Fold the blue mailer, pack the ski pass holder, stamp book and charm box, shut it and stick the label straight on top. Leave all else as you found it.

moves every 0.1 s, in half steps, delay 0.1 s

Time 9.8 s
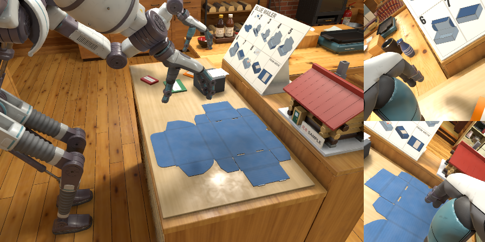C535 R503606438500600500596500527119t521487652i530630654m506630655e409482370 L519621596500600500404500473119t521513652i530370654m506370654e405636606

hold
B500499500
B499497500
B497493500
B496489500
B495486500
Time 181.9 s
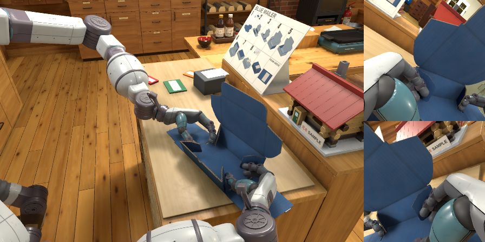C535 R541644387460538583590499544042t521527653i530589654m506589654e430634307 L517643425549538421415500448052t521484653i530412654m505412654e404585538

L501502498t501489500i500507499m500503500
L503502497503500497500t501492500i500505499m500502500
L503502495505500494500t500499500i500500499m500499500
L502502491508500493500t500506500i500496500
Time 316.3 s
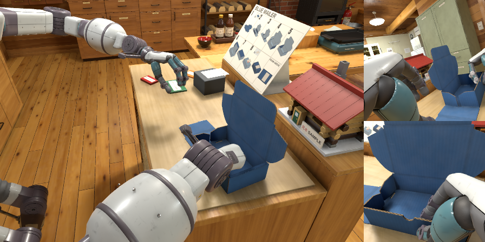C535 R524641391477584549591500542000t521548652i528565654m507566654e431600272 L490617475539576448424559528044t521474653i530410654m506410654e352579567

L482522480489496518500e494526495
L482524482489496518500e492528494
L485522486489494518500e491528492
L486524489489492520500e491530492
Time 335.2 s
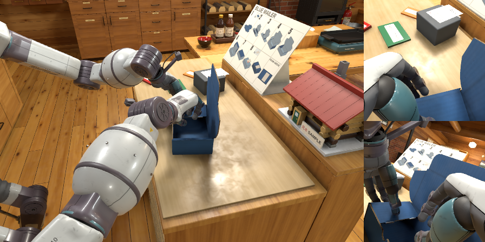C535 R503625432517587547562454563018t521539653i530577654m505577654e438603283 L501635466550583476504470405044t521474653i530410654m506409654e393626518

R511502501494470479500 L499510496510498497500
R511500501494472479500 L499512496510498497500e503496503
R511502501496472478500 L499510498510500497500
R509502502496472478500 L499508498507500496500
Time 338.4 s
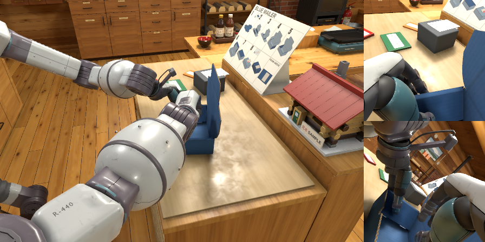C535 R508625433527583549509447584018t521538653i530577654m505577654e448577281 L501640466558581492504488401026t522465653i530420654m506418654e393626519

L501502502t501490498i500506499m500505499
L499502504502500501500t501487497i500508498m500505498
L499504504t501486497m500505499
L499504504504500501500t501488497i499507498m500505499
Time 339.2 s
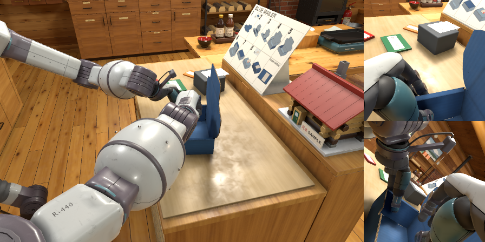C535 R508625433527583549509447584018t521538653i530577654m505577654e448577281 L501641468558581495503491400015t522460652i529425653m506424653e393625519

Lt502483495i500510497m500506498
Lt501484495
Rt500501500m500499500
R505502509 Lt501482495i500511497
R508504519t501507498i499496499m501498499 L502506501m501506498
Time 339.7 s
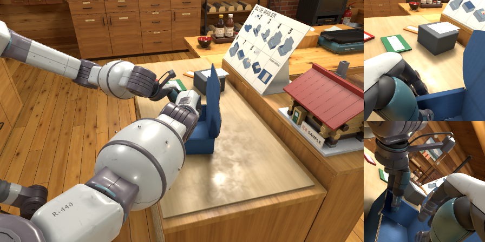C535 R509625433527583549509447584017t522539653i530577654m505577654e448577282 L501641468558581495503491400015t522460652i530426653m505424653e393625520

R509506531t500502500i500498500m500499500 L503508503498500501500
R511506536t500504499i500498499m500499499 L504510505
R511506543t500508498i500495499m500497499 L504512507
R509506545t499498501i500502501m500501501e525498536 L504514507t501481494
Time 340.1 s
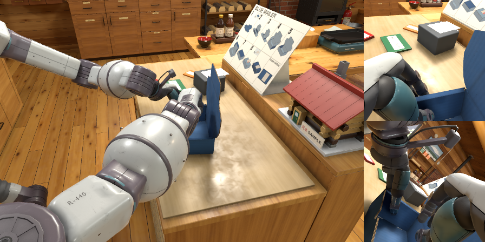C535 R510626440527583549509447584010t522544652i530574653m506575653e452579288 L501641468558581494503490401014t522460652i530427653m506425653e392626520

R507506544t500501500i500499500m500499500e524498537 L504516507498500501500
R507506544t499494502i500503501m500501501
R507506544t500497501
R503508545
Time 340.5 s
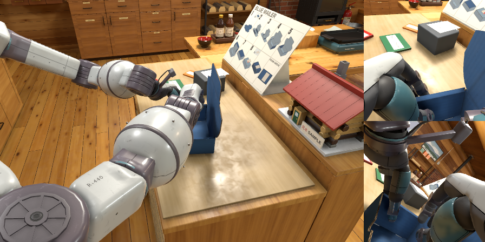C535 R511627448527583549509447584011t521543653i530574654m506575654e456579294 L501641469558581493503489401014t523460652i530427653m506425653e392626520

R503504537
R504504526
R502502514
hold
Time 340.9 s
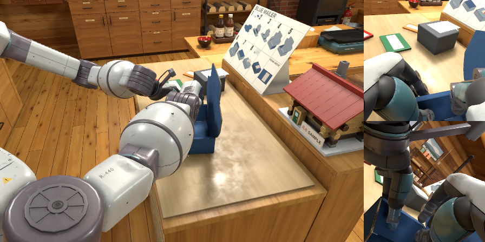C535 R511627455527583549509447584014t521541653i530575654m506575654e458581300 L501641469558581493503489401014t523460652i530427653m506425653e392626520

hold
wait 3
R505504503
hold
hold
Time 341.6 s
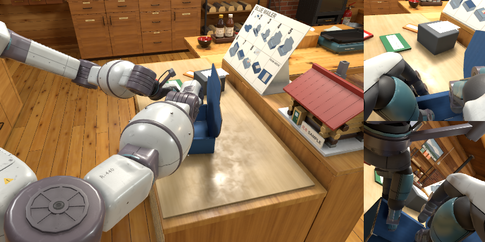C535 R511627455527583549509447584014t521541653i530575654m506575654e459582300 L501641469558581493503489401014t523460652i530427653m506425653e392626520

hold
L503512503t501477493i499512496m500506498
L503510503t501475491i499513495m500507497
L503506503i499514495
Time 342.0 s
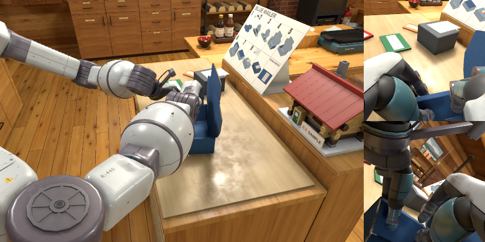C535 R512628455527583549509447584014t521541653i530575654m506575654e459582301 L501641469558581493503489401013t522460652i530427653m506425653e392626520

L502502501
L502500501
L500498500
Lt502479493i500513495m500507498
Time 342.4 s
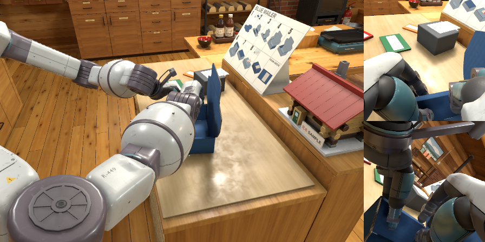C535 R512628455527583549509447584014t521541653i530575654m506575654e459582301 L502641469558581493503489401013t522459652i529427653m506425653e392626520

Lt501485495i500509496m500505498
hold
Li500509497
hold
hold
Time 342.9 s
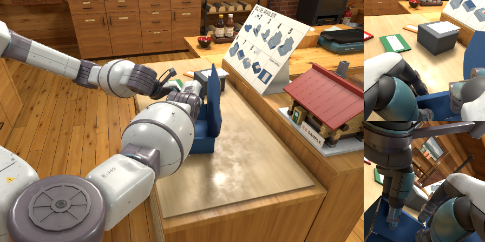C535 R512628455527583549509447584014t521541653i530575654m506575654e459582301 L501640469558581493503489401014t522459652i530426653m506424654e392626520

hold
L501500498t500492498i500505498m500503499
L501500496t499500500i500500499m500501500e506494500
L501502496502500501500t500501500i500499500m500499500
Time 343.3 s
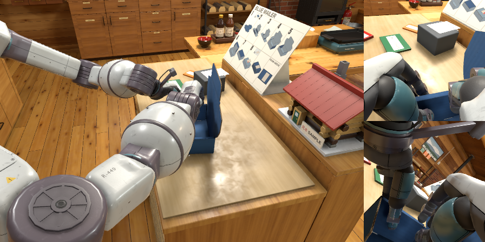C535 R512628455527583549509447584014t521541653i530575654m506575654e459582301 L502641468558581493503489401015t522460652i530426653m506424654e392626520

L501504498
L501506498503500503500t500500499i500499501m500499500
L501510498506500505500t500501500i500499500m500499500
L501512496507500504500i500498500m500498500
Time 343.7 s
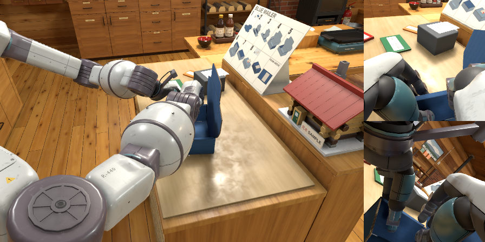C535 R512628455527583549509447584014t521541653i530575654m506575654e459582301 L502641468556583496504492400019t522462652i530423654m506423654e394625519

L501512496507500502500
L501510498505500503500
L499508498
Lt499499499i500501499
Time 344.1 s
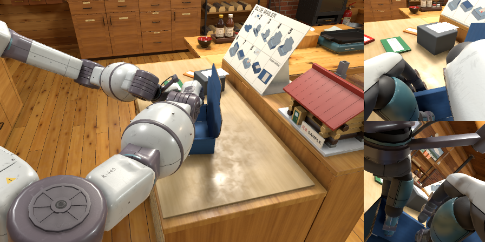C535 R512628455527583549509447584014t521541653i530575654m506575654e459582301 L502643467555584499504496400022t522464653i530422654m506421654e395625518

Lt499498499
hold
hold
L502500501t499502501i500495502m500501501
L503500503t499503501m500504500
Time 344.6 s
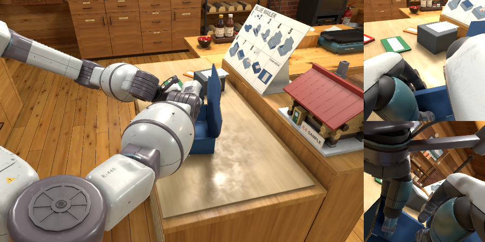C535 R512628455527583549509447584014t521541653i530575654m506575654e459582301 L502643467555584499504496400022t522464652i530421653m506421654e395625518

L501498504498500501500i500496501m500504500
L500498506t500497500i500502500m500500499
L500498506498500499500t501486497i500509498m500502499
L499498504496500499500t502475493i500515496m501505498
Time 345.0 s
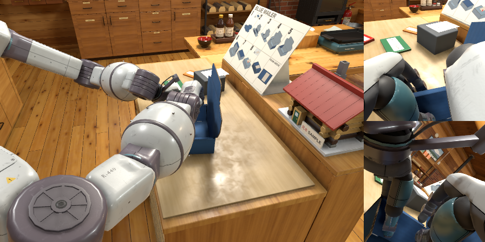C535 R512628455527583549509447584014t521541653i530575654m506575654e459582301 L502643468555584498504495400024t522465653i530420654m505421654e395625519

L499498504t503472490i500517494m501510496
Lt502477492m501510496
Lt502476492i499516495m500512496
Lt502477492
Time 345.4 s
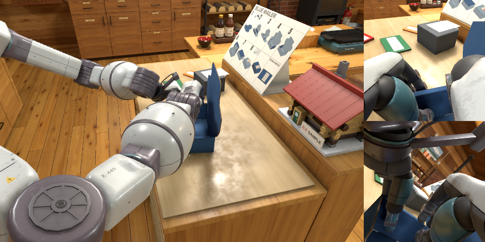C535 R512628455527583549509447584014t521541653i530575654m506575654e459582301 L502643469555584496504493400016t522459652i530423653m506422654e394625519

Li499515495m500511496
hold
hold
R500508492500498500500
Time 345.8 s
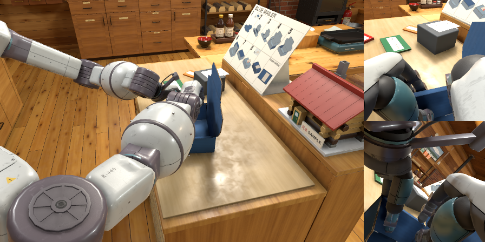C535 R512628455527583549509447584014t521541653i530575654m506575654e459582301 L502643469555584496504493400016t522460652i530424654m505423654e394625519

R497518484498498501500
R498528478498498499500
R496538478498496501500e497496489
R497546482498496501500e496502495
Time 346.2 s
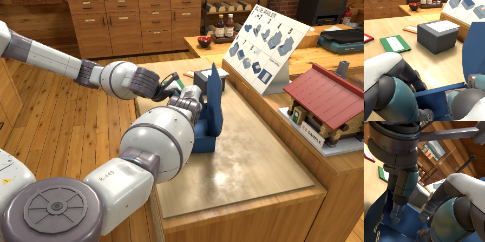C535 R511633451526583549507448585014t521541653i530575654m506575654e458581298 L502643469555584496504493400016t522460652i530424654m505423654e394625519

R499548490
R497540497
R498528499
R498518499 L500500500
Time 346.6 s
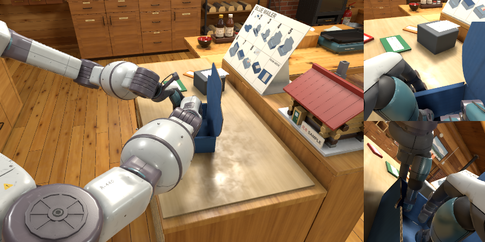C535 R511641450526584549506448585014t521541653i530575654m506575654e457585298 L502643469555584496504493400016t522460652i530424654m505423654e394625519

R499514498
R500514500
R500514500
hold
